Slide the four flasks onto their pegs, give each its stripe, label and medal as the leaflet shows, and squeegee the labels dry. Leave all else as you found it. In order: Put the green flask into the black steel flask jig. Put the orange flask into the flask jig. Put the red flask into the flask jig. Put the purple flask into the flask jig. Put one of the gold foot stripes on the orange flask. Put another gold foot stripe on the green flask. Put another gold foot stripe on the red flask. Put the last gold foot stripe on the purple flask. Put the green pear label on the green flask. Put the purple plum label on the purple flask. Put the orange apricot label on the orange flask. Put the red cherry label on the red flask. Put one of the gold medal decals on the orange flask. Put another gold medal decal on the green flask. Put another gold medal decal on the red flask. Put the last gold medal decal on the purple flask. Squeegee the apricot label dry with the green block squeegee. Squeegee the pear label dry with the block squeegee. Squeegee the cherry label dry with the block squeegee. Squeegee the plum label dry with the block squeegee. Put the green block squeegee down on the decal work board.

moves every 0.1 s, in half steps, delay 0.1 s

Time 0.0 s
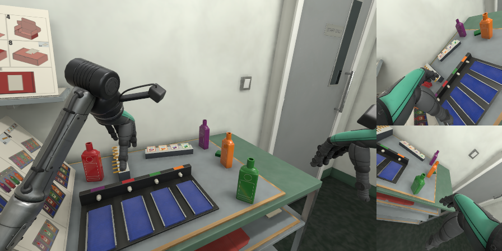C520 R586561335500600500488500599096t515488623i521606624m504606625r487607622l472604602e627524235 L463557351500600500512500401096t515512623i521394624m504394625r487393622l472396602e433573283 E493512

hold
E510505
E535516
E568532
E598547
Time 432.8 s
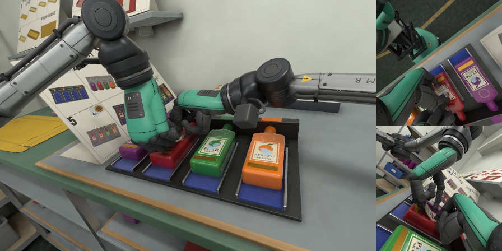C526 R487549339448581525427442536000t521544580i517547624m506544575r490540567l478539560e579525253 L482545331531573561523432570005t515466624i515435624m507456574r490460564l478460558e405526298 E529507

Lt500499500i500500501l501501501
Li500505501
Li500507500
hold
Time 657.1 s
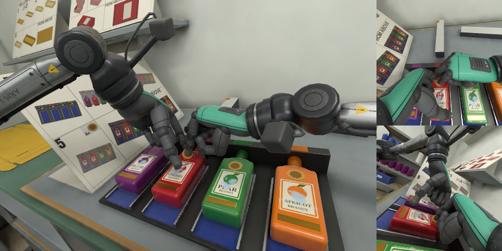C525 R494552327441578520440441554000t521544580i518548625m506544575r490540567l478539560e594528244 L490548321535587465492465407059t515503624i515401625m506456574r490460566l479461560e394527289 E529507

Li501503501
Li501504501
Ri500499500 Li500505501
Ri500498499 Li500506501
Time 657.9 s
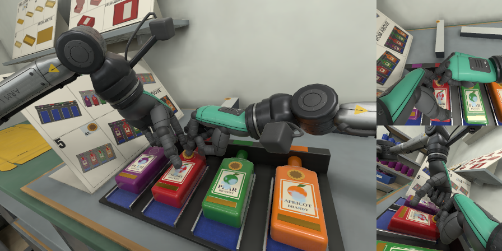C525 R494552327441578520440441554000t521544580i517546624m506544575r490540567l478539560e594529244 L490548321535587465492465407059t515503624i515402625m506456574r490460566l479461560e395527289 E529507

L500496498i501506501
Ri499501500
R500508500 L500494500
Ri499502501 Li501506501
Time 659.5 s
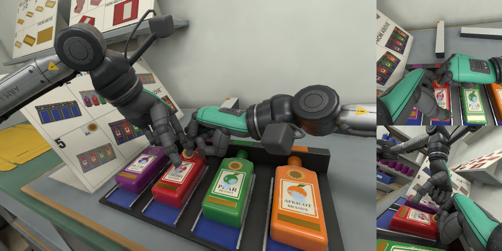C525 R494552327441578520440441554000t521544580i517547624m506544575r490540567l478539560e594529244 L490547321535587465492465407058t515503624i515403626m506456574r490460566l479461560e395527289 E529507

Ri499502501 L500500498i501506501
hold
hold
Ri499503501
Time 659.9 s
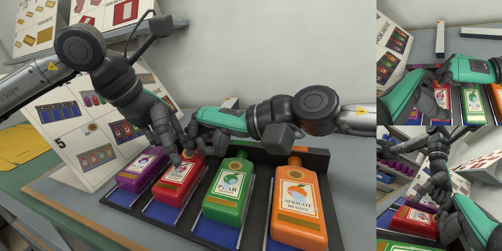C525 R494552327441578520440441554000t521544580i517547624m506544575r490540567l478539560e594529244 L490547321535587465492466406058t515503624i515403626m506456574r490460566l479461560e395527289 E529507

hold
L500500496i501506500
R498504504
L500500496
R500506506i499504501 L500500496
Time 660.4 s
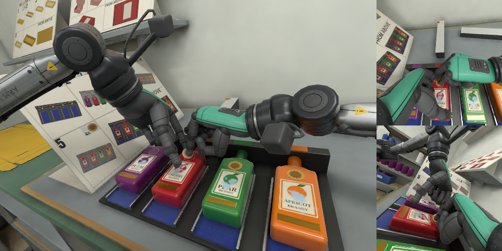C525 R494552327441578520440441554000t521544580i517546624m506544575r490540567l478539560e594529244 L490547321535587465492466406058t515503624i515403625m506456574r490460566l479461560e395527289 E529507

R500506506
Ri499505501
Li500507502
R500506506 Li500508502
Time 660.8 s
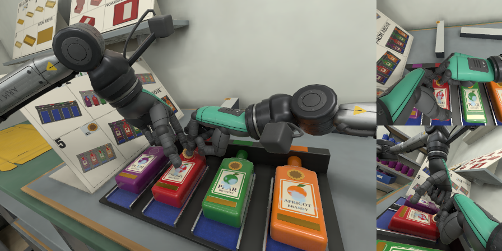C525 R494552328441578520440441554000t521544580i518545624m506544575r490540567l478539560e594529244 L490547320535587465492466406059t515503624i515402625m506456574r490460566l479461560e394527289 E529507

hold
R500504504
Li501509502
Ri498507502 Li501509502
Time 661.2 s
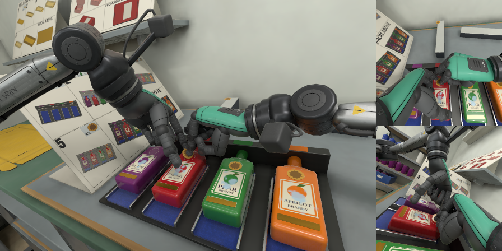C525 R494552328441578520440441554000t521544580i518545624m506544575r490540567l478539560e593529244 L490547320535587465492466406059t515503624i515402625m506456574r490460566l479461560e394527289 E529507

R500500502
R502498498
R502496496i498508502 L502502498i501509501
R500494496i498508502 L502504496
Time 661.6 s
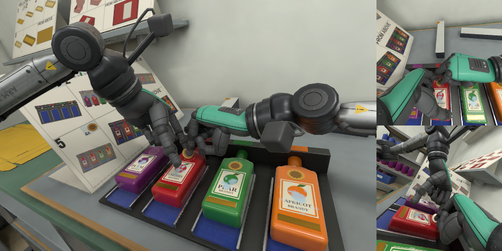C525 R494552327441578520440441554000t521544580i517546624m506544575r490540567l478539560e594528244 L490547320535587465492466406057t515503624i515405626m506456574r490460566l479461560e394527289 E529507

R500494496i498508502 L502504494
R500496496i498509502 L500504494i500501500
R500498496 L500502494i500499500
L502500494i500499500
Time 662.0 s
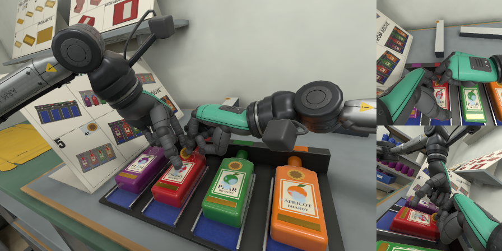C525 R494551326441578520440441554000t521544580i517549625m506544575r490540567l478539560e594527243 L490548319535587465492466406055t515503624i515409626m506456574r490460566l479461560e394527289 E529507

Li500498500
hold
L500500498i500499500
Li500499500
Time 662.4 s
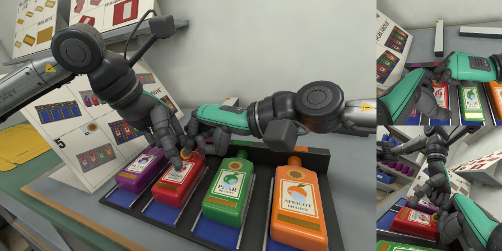C525 R495551326441578520440441554000t521544580i517550625m506544575r490540567l478539560e594527243 L490547319535587465492466406057t515503624i515405626m506456574r490460566l479461560e394527289 E529507

Ri499505501
hold
Ri499501500 L500500500i500499500
Ri500499500
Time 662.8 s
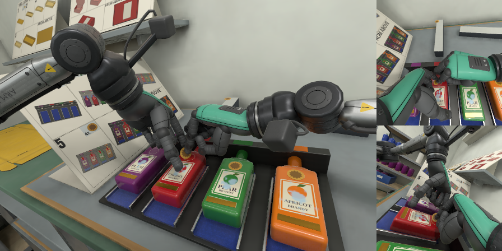C525 R494551326441578520440441554000t521544580i517550625m506544575r490540567l478539560e594527243 L490548319535587465492465407058t515503624i515404626m506456574r490460566l479461560e394527289 E529507

Ri500498500
hold
hold
hold
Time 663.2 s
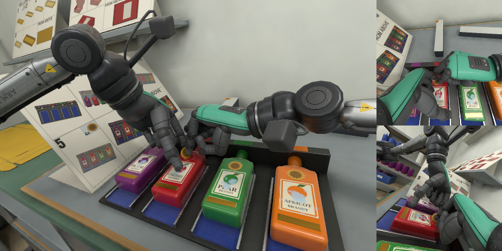C525 R494551326441578520440441554000t521544580i517547624m506544575r490540567l478539560e594527243 L490548319535587465492465407058t515503624i515403626m506456574r490460566l479461560e394527289 E529507

hold
R502498496
R506496492 L500498500
R509494488 L500494500
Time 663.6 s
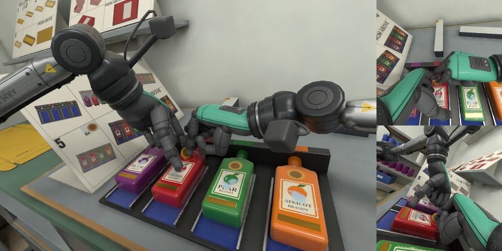C525 R495551326441578520440441554000t521544580i517547624m506544575r490540567l478539560e595527243 L490548319535587465492465407058t515503624i515403626m506456574r490460566l479461560e394527289 E529507

R509494486 L500490498
R509494488 L500488498
R506494490 L500488498
R506496494 L502490498
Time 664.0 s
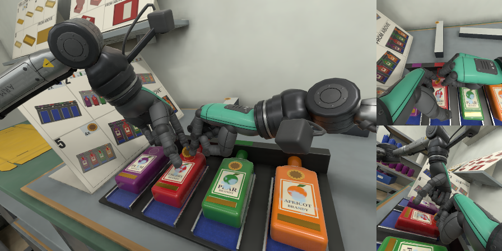C525 R496549323441578520440441554000t521544580i517547624m506544575r490540567l478539560e597526241 L490546319535587465492465407058t515503624i515403626m506456574r490460566l479461560e395526289 E529507

R504496496 L502492498
hold
hold
R500500500
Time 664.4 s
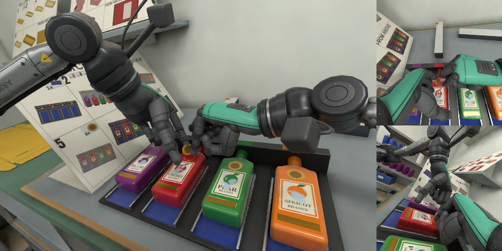C525 R497549323441578520440441554000t521544580i517547624m506544575r490540567l478539560e597526240 L491544319535587465492465407058t515503624i515403626m506456574r490460566l479461560e395526290 E529507

hold
hold
hold
hold
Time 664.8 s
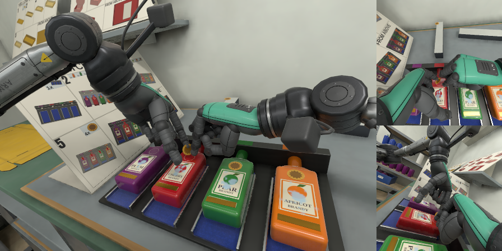C525 R497549323441578520440441554000t521544580i517547624m506544575r490540567l478539560e597526240 L491544319535587465492465407058t515503624i515403626m506456574r490460566l479461560e395526290 E529507

hold
hold
hold
hold
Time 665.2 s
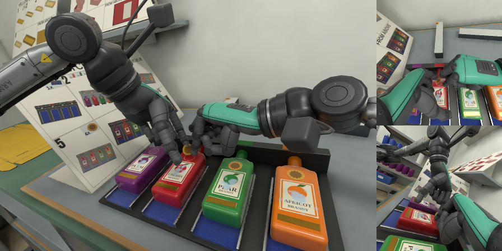C525 R497549323441578520440441554000t521544580i517547624m506544575r490540567l478539560e597526240 L491544319535587465492465407058t515503624i515403626m506456574r490460566l479461560e395526290 E529507

hold
hold
hold
hold
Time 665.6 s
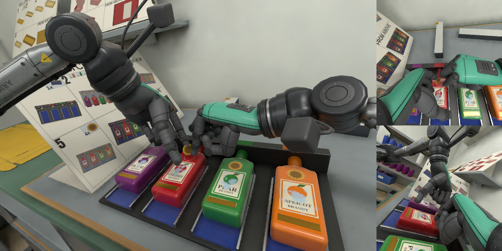C525 R497549323441578520440441554000t521544580i517547624m506544575r490540567l478539560e597526240 L491544319535587465492465407058t515503624i515403626m506456574r490460566l479461560e395526290 E529507

hold
L500500494
L500500490
L503500488
L503502488
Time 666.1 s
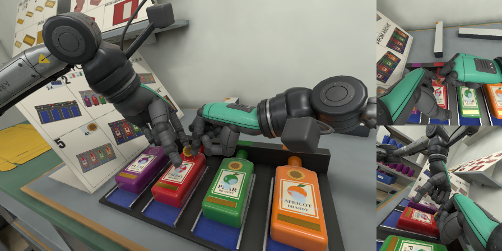C525 R497549323441578520440441554000t521544580i517547624m506544575r490540567l478539560e597526240 L491545317535587465492465407058t515503624i515403626m506456574r490460566l479461560e395526289 E529507

L502504492
L500506496
L500506502
R498500502 L500504506
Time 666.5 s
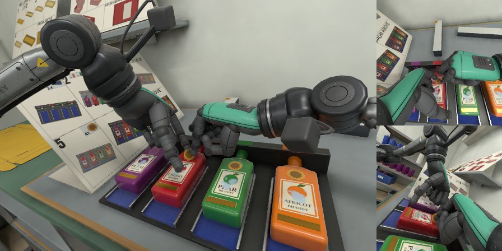C525 R497549323441578520440441554000t521544580i517547624m506544575r490540567l478539560e597526240 L491546316535587465492466407058t515503624i515403626m506456574r490460566l479461560e395526289 E529507

R496500504 L498502508
R494502506 L498504510
R492502508 L498504508
R490502508 L498504506
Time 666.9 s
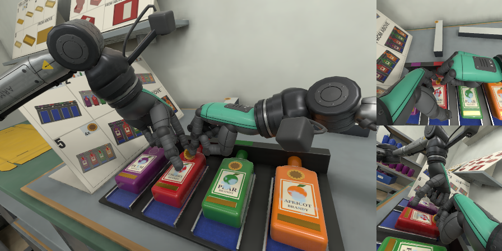C525 R496549324441578520440441554000t521544580i517547624m506544575r490540567l478539560e597526241 L491547318535587465492465407058t515503624i515403626m506456574r490460566l479461560e395527289 E529507

R490502508 L498504506
R492504508
R496502506 L500500502i500500499
R498500502
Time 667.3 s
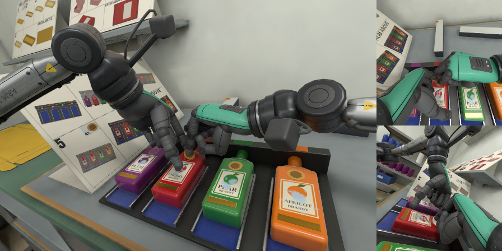C525 R494550326441578520440441554000t521544580i517547624m506544575r490540567l478539560e595527243 L491547319535587465492465407058t515503624i515403626m506456574r490460566l479461560e395527289 E529507

hold
hold
hold
R500502502
R500502504
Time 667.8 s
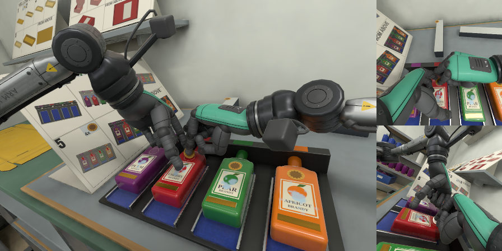C525 R494550326441578520440441554000t521544580i517547624m506544575r490540567l478539560e594527243 L491547319535587465492465407058t515503624i515403625m506456574r490460566l479461560e395527289 E529507

R500504504 L498500500
R500504504 Li500500501
R500506504 L498500502i500501501
R500506502
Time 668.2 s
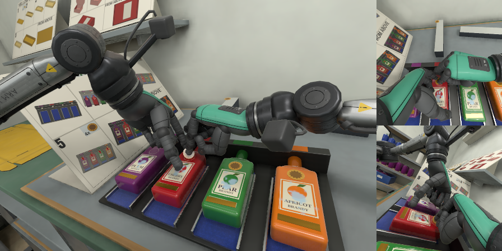C525 R494551327441578520440441554000t521544580i517546624m506544575r490540567l478539560e594527244 L490548319535587465492465407059t515503624i515401625m506456574r490460566l479461560e394527289 E529507

Ri500502501 L498500504i500504501
L498498506
R500504502 L498496506i500504501
L496496506
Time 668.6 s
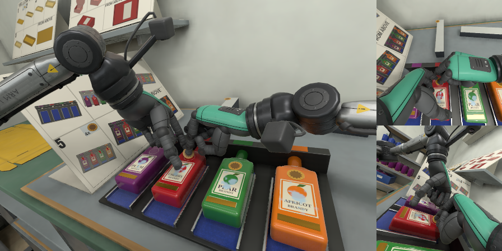C525 R494551327441578520440441554000t521544580i517548625m506544575r490540567l478539560e594528244 L490548320535587465492465407059t515503624i515402625m506456574r490460566l479461560e394527289 E529507

Ri499501500 L496496508i501504500
R500502500 L496496508i501503500
L496496506
Ri500499500 L496496504i500499500
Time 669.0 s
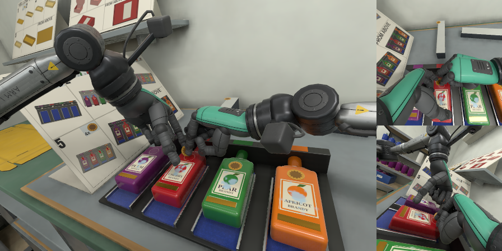C525 R494552327441578520440441554000t521544580i517549625m506544575r490540567l478539560e594528244 L489547322535587465492465407057t515503624i515406626m506456574r490460566l479461560e395527289 E529507

Ri500498500 L496498502
Ri500499500 Li500498500
hold
hold
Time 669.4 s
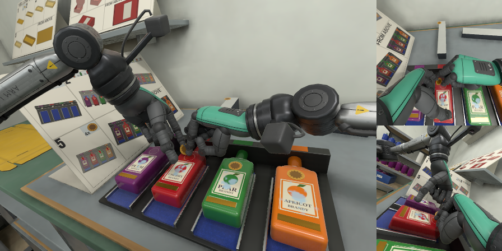C525 R494552327441578520440441554000t521544580i517548624m506544575r490540567l478539560e594528244 L489547323535587465492465407057t515503624i515405626m506456574r490460566l479461560e394528289 E529507

hold
R502496494 L500496498i500499500
R504492490 L500494498
R505490486 L502492496
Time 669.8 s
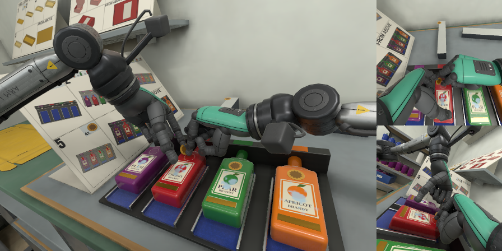C525 R495552327441578520440441554000t521544580i517548625m506544575r490540567l478539560e594528243 L489547322535587465492465407058t515503624i515403626m506456574r490460566l479461560e394527289 E529507

R507492482 L504490492
R509492482 L505492488i499500500
R509492486 L507494484
R504496490 L509496480
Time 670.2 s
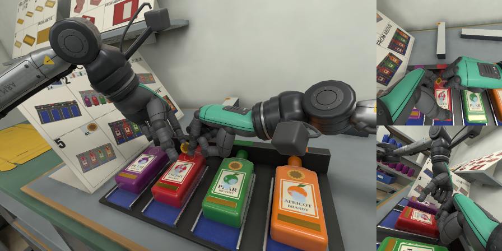C525 R496550324441578520440441554000t521544580i517548625m506544575r490540567l478539560e596526241 L489545321535587465492465407058t515503624i515403626m506456574r490460566l479461560e395527289 E529507

R502498494 L509500480i500501500
L505502484
L502504490
L500506498
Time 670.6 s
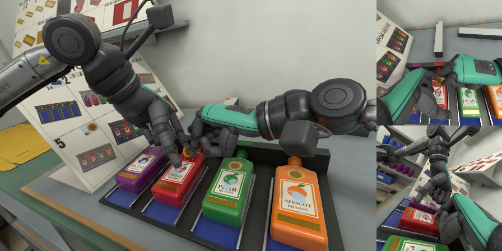C525 R497549322441578520440441554000t521544580i517548625m506544575r490540567l478539560e597525240 L491545317535587465492466406058t515503624i514404626m506456574r490460566l479461560e395526289 E529507

L500508502
R500500500 L500508506
R498500502 L500506506i501500499
R496500506 L500506504
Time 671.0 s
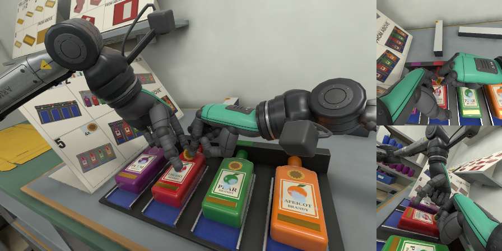C525 R497550322441578520440441554000t521544580i517548625m506544575r490540567l478539560e597526240 L491547317535587465492465407058t515503624i515404626m506456574r490460566l479461560e395527289 E529507

R494500508 L500504504
R494502508 L500502502i500499500
R494502506
R494500504
